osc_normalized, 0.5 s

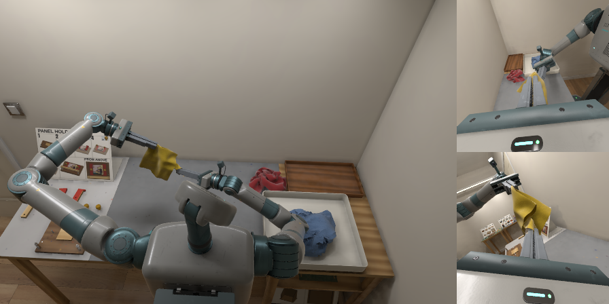R 537 165 333, 33 94 -6, 77 -30 -56, 2. L 566 270 461, -4 -91 -41, -100 2 4, 3. Base. Camera -355 -85 1349, 71 2 -70, 5 -100 2

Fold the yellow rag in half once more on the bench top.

[-0.034, -0.180, 0.166, -0.260, 0.382, -0.077, 1.00, -0.030, -0.091, -0.091, -0.029, -0.004, 0.002, 1.00, 0.000, 0.000, 0.000]
